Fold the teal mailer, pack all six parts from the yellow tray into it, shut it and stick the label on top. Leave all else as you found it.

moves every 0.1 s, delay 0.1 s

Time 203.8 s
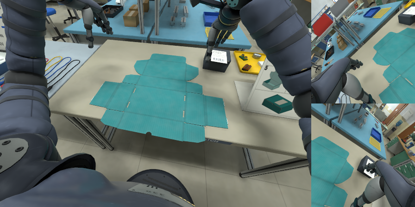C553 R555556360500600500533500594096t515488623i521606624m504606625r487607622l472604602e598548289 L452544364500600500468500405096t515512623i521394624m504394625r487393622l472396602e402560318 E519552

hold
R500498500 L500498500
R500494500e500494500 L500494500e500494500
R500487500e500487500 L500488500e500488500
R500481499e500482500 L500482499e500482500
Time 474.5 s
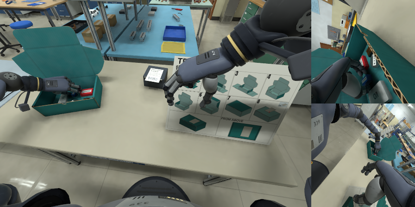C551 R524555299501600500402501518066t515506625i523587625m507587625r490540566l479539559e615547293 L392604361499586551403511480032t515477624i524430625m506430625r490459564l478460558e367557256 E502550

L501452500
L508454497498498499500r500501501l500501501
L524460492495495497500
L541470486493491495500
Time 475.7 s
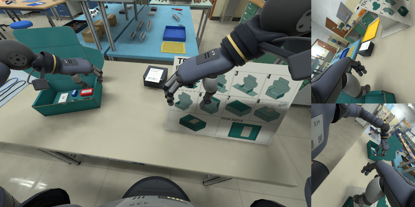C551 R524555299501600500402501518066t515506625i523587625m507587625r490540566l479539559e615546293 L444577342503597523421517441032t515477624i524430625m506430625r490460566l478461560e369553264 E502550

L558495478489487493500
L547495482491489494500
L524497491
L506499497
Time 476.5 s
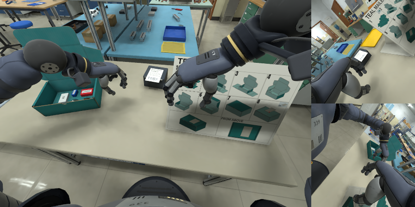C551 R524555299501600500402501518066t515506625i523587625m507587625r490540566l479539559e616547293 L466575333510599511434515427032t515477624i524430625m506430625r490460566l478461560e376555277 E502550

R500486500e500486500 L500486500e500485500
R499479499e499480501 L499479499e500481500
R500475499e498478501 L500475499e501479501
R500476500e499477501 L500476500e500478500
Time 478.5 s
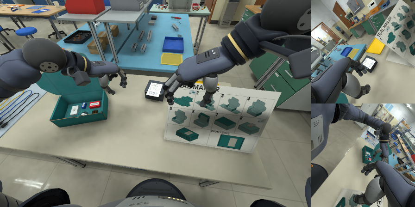C551 R523554299501600500402501518066t515506625i523587625m507587625r490540566l479539559e615546293 L466575334510599511433515427032t515477624i524430625m506430625r490460566l478461560e375554277 E502550

B487500521
B480499533
L498498496 B473499544
R498499497 B467498553
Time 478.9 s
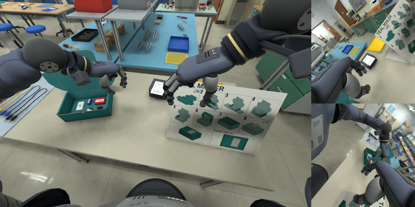C551 R523554299500600499402501518066t515506625i523587625m507587625r490540566l479539559e614546293 L466575333510599510433514427032t515477624i524430625m506430625r490460566l478461560e374554273 E502550

L499499498 B462498561
B458497568
B455497573
L499499498500499500500 B452497576
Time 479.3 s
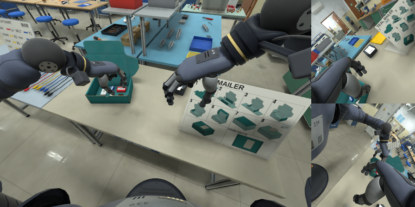C551 R523554299501600499402501518066t515506625i523587625m507587625r490540566l479539559e615546293 L465575333510599511433515427032t515477624i524430625m506430625r490460566l478461560e375554277 E502550

B451496577
L501499499 B451496579
B453496576
B455497571
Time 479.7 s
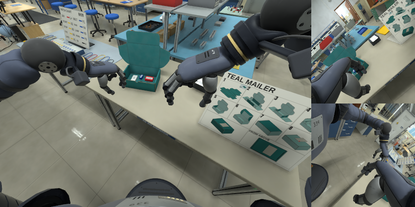C551 R523554299501600500402501518066t515506625i523587625m507587625r490540566l479539559e616546293 L465575333510599511434515426032t515477624i524430625m506430625r490460566l478461560e375554277 E502550

B458497566
B462498560
B468498551
B474498542
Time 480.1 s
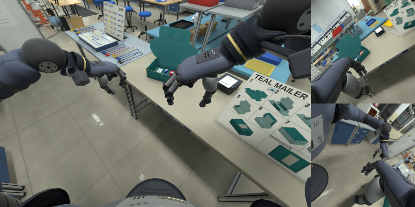C551 R523554299501600500402501518066t515506625i523587625m507587625r490540566l479539559e614546294 L465575334510599511434515426032t515477624i524430625m506430625r490460566l478461560e374554273 E502550

L502501502 B480499531
B487499519
L502501502500501500500 B495499509
R502500502 L502500502 B503499508
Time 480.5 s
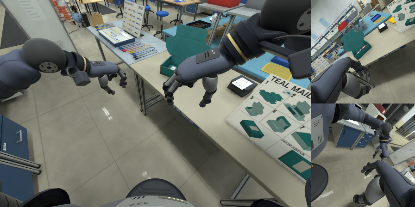C551 R523554299501600500402501518066t515506625i523587625m507587625r490540566l479539559e615546294 L466575334510599511434515426032t515477624i524430625m506430625r490460566l478461560e375554277 E502550

B511499515
R500501502 B518500528
L498501502 B525500541
B532501551
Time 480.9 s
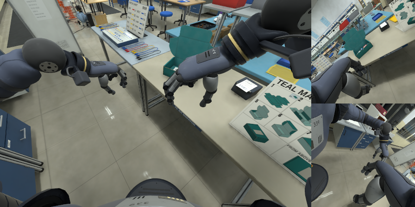C551 R523554299500600500402500518066t515506625i523587625m507587625r490540566l479539559e615546293 L466574334510599511434515427032t515477624i524430625m506430625r490460566l478461560e375554277 E502550

B539502560
R499500502 L499501501 B544503568
B548503574
B552504578
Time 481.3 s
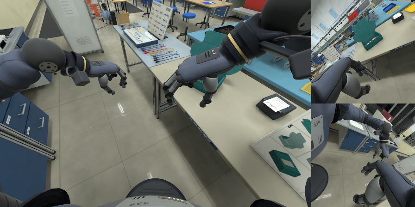C551 R523554299500600500402500518066t515506625i523587625m507587625r490540566l479539559e613546299 L465575333510599511434515427032t515477624i524430625m506430625r490460566l478461560e373554276 E502550

B555504582
L498500500500499500500 B556505583
B556505583
L499500500500500500500 B555505580
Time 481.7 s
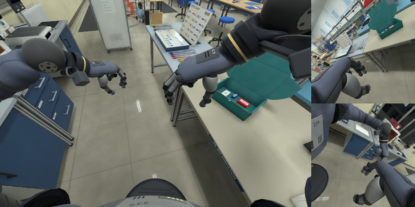C551 R523554299500600500402501518066t515506625i523587625m507587625r490540566l479539559e615546293 L465575333510599511434515426032t515477624i524430625m506430625r490460566l478461560e375554276 E502550

B553505576
R499500499 B550504571
B546504563
B540503556
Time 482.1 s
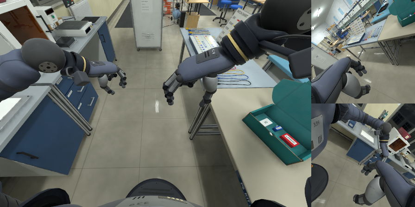C551 R523554299501600499402501518066t515506625i523587625m507587625r490540566l479539559e615546293 L465575333510599511434515426032t515477624i524430625m506430625r490460566l478461560e375554276 E502550

B534503548
L501499498 B528502537
R501499497 B521502527
B513501516
